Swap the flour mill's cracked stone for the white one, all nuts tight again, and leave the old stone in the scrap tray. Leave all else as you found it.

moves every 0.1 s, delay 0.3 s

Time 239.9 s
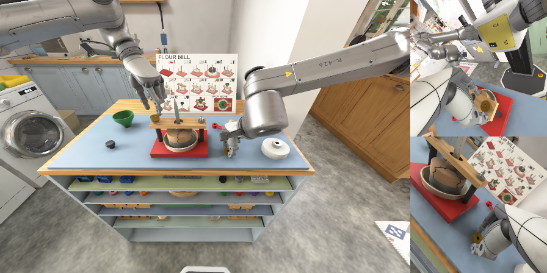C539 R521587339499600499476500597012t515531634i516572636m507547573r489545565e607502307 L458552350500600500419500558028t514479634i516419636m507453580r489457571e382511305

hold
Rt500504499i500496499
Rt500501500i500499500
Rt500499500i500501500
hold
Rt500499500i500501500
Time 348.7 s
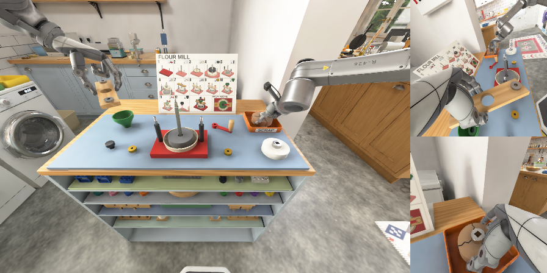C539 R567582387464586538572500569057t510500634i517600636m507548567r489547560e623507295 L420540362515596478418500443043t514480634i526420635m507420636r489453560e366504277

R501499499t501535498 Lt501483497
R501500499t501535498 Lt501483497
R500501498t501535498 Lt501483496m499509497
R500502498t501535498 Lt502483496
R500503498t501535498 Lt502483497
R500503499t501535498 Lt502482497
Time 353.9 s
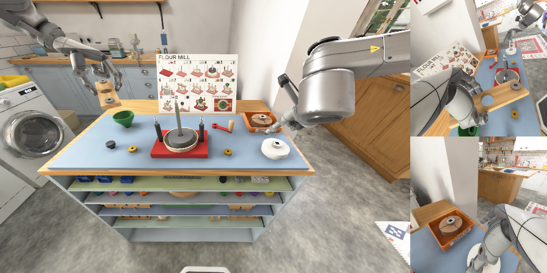C539 R565569346478584549591500542072t509490633i516611634m507547580r489543571e625495283 L420540362515596478418500443043t514480634i525421635m507420635r489453560e366504278

Lt501482497
Lt501482497
Lt501482497
R501499499 Lt501482497
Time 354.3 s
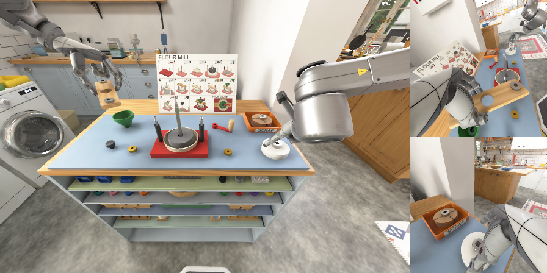C539 R565575342478585548591500541072t509490633i516611634m507547580r489543571e624496285 L420540362515596478418500443043t514480634i525421635m507421635r489453560e366504277

R501500499 Lt501482496
R502502499 Lt501482496
R502506500 Lt501482496
R502510500 Lt501482497
R501513500 Lt501482497
R501516500 Lt501482497
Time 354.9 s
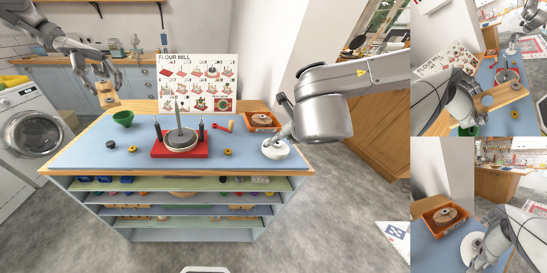C539 R565576342478585548591500541072t509490633i516611634m507547580r489543571e624496285 L420540362515596478418500443043t514480634i525421635m507420635r489453560e366504278

R501516499 Lt501482497
R501515499 Lt501482497
R501510500 Lt501482496
R501506500 Lt501482496
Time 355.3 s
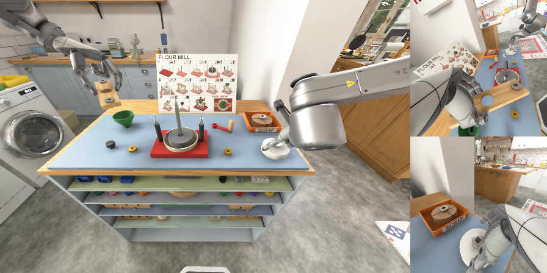C539 R565582343478585548591500542072t509490633i516611634m507547580r489543571e623499289 L420540362515596479418500443043t514480634i525421635m507420635r489453560e366504277

R501502499 Lt501482496
Lt501482497
Lt501482497
Lt501482497
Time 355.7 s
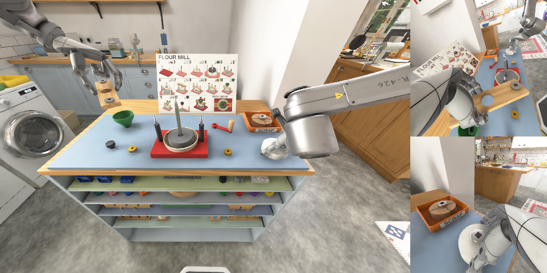C539 R566586343478585548591500541072t509490633i516611634m507547580r489543571e623501291 L420540362515596478418500443043t514480634i525421635m507420635r489453560e366504277

Rt500502501i500497501 Lt501482497
Rt501505501i500493501 Lt501482496
Ri501493501 Lt501482496
Rt500503500i500495500 Lt501482496
Rt499497500i500496500 Lt501482497
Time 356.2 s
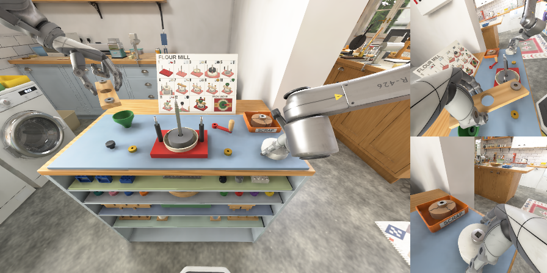C539 R566586343478585548591500541071t509491633i516610635m507547580r489543571e623501291 L420540362515596478418500443043t514480634i525421635m507420635r489453560e366504277

R501500500i500496500 Lt501482497
Rt499500500i500498500 Lt501482497
Rt500513503i501486502m500500498r500500498 Lt501482496
Rt500527504i501474501m500500496r500500497 Lt501482496
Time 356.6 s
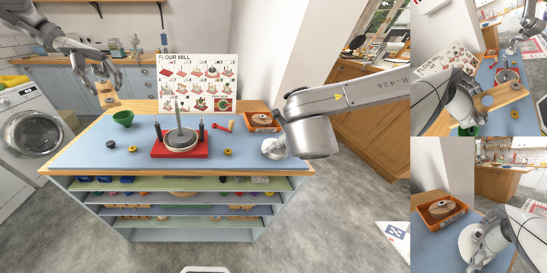C539 R566586343478585548591500541066t509492634i516602636m507547580r489543571e623501291 L420540362515596478418500443043t514480634i525421635m507420635r489453560e366504278

Rt500532503i502468499r500500497 Lt501482496
Rt500530502m500500497r500500497 Lt501482497
Rt500530502i502468498m500500497r500500497 Lt501482497
Rt500529502m500500497r500500497 Lt501482497
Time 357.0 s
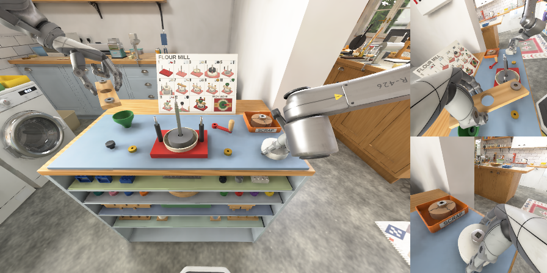C539 R566586343478585548591500541060t510496635i516599636m507547577r489543569e623501291 L420540362515596478418500443043t514480634i525421635m507420635r489453560e366504278

Rt500529502m500500497r500500497 Lt501482497i499508499
R500499499500500500500t499529502m500500497r500501497 Lt501482496
Rt499529502m500500497r500501497 Lt501482496
Rt499529502m500500497 Lt500482496
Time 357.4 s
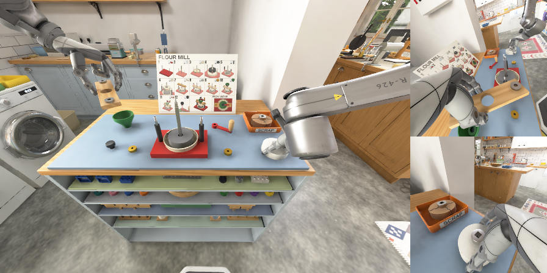C539 R566586343478585548591500541059t510498635i517599636m507547573r489543565e623501291 L420540362515596478418500443043t514480634i525421635m507420635r489453560e366504278

R500496499t499529502m500501497r500501498 Lt500483497i499509498
R501492499t499529502e500495496 Lt500483497
R501483499t500529502m500501499r500501499 Lt500483497
R500474498t500529502r500502499 Lt500482496
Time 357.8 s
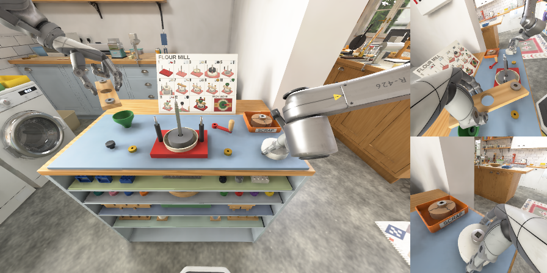C539 R566586343479585548591499541059t510498635i517599636m507547569r489544562e622501291 L420540362515596478418500443043t514479634i525420636m507420636r489453560e366504277

R499465497t500529502 Lt500482496
R498460498t500529502 Lt500482496
R494460499t500529502 Lt500482497
R489462499500499500500t500529502e494485490 Lt500482497
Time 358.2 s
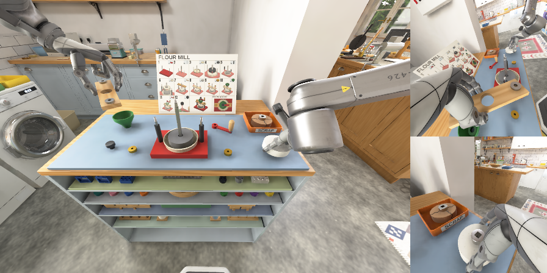C539 R566579343479585548591500541060t510497635i517599636m507548568r489547560e624497285 L420540362515596478418500443043t514480634i525421635m507420636r489453560e366504277

R481466500500498500500t500529502 Lt500482497
R474469502500498500500t500529502 Lt500482496
R470473502500498500500t500529502 Lt500482496
R469475501500497500500t500529502 Lt500482496
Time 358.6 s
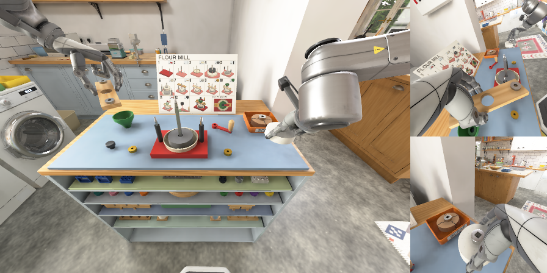C539 R562563343478585548591500542060t510497635i517599636m507548568r489547560e623491281 L420540362515596478418500443043t514480634i525421635m507420636r489453560e365504277

R468476501500497500500t500529502e475485509 Lt500482496
R468477501501497501500t500529502 Lt500482496
R467478501501497501500t500529502 Lt500482497
R466478502500497500500t500529502 Lt500482497
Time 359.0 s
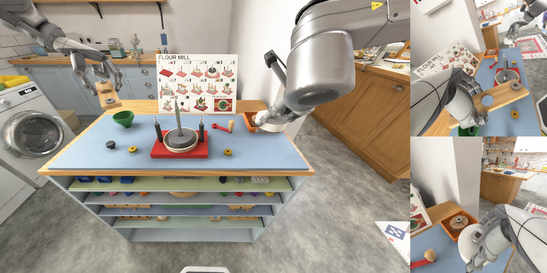C539 R550553344477585547589499545060t510497635i517599636m507548568r489547560e613484285 L420540362515596478418500443043t514480634i525421635m507420636r489453560e366504277

R467478503500497500500t500529502e472486509 Lt500482497
R467477502500497501500t500529502 Lt500482496
R467478501500496501500t500529502 Lt500482496
R467481500501496500500t500529502 Lt500482496
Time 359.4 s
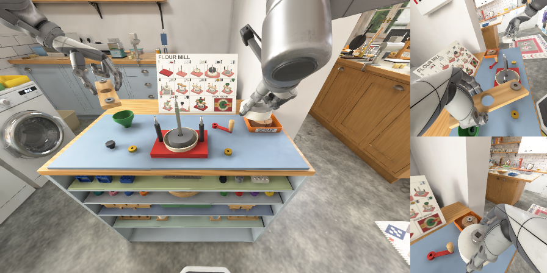C539 R536544345475585546588499548060t510497635i517598636m507548568r489547560e602478288 L420540362515596478418500443043t514480634i525421635m507420636r489453560e366504277

R466484500501496500500t500529502 Lt500482496
R465487501500497501500t500529502e470493507 Lt500482496
R464490502500496501500t500529502 Lt500482496
R464492502501496501500t500529502 Lt500482497
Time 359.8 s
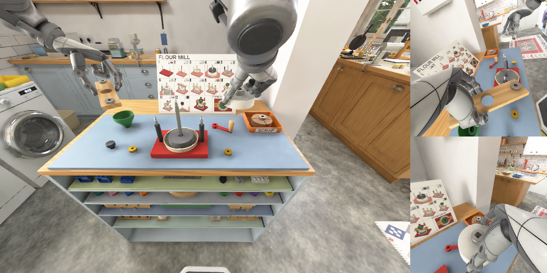C539 R521537346473585545585499552060t510497635i517598636m507548568r489547560e591474291 L420540362515596478418500443043t514480634i525421635m507420636r489453560e366504277

R467493502501496500500t500529502 Lt500482497
R470493502500497500500t500529502 Lt500482497
R477494501500497501500t500529502 Lt500482496
R485495500t500529502 Lt500482496
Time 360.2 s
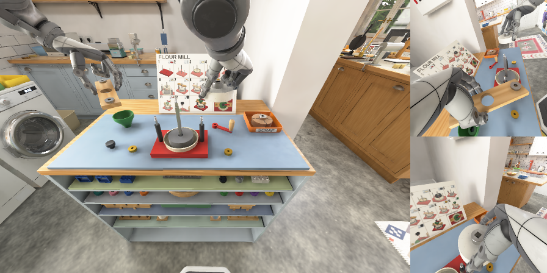C539 R506533348471585543583500556060t510497635i517598636m507548568r489547560e578472294 L420540362515596478418500443043t514480634i525421635m507420636r489453560e366504277

R494497499t500529502 Lt500482496
Rt500529502 Lt500482496
Rt500529502 Lt500482496
Rt500529502 Lt500482496
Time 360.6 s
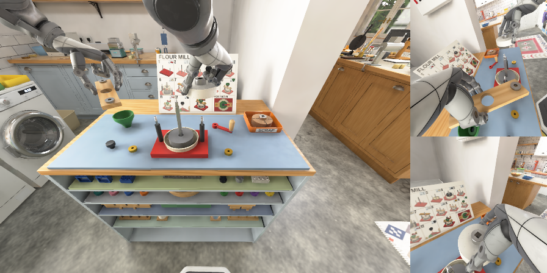C539 R497532349469585542581500559060t510497635i517598636m507548568r489547560e573472296 L420540362515596478418500443043t514480634i525421635m507420636r489453560e366504277

Rt500529502 Lt500482497
Rt500529502 Lt500482497
Rt500529502 Lt500482497
R502498498t500529502 Lt500482496
Rt500529502 Lt500482496
R502498498t500529502 Lt500482496
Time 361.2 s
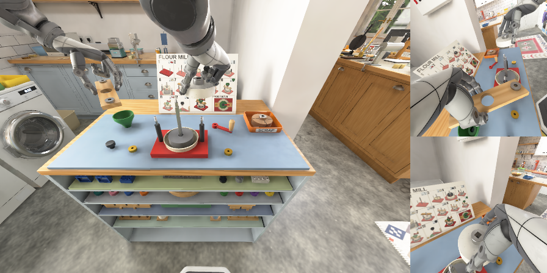C539 R497532349469585542581500559060t510497635i517598636m507548568r489547560e573472296 L420540362515596478418500443043t514480634i525421635m507420636r489453560e366504277

Rt500529502 Lt500482496
Rt500529502 Lt500482496
Rt500529502 Lt500482496
R499498498t500529502 Lt499482497
R495498498t500529502 Lt499483497
R490498499t500529502 Lt499482497
R485499500t500529502 Lt499482496
R482500500t500529502e479499503 Lt499482496
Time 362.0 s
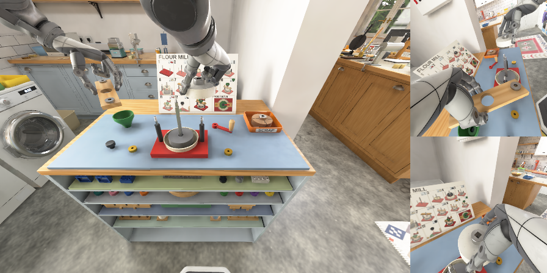C539 R496532349469585542581500559060t510497635i517598636m507548568r489547560e572472296 L420540362515596478418500443043t514480634i525421635m507420636r489453560e366504277

R480501499t500529502 Lt499482496
R479500499t500529502 Lt499482496
R479500499t500529502 Lt499482496
R481500500t500529502 Lt499482496
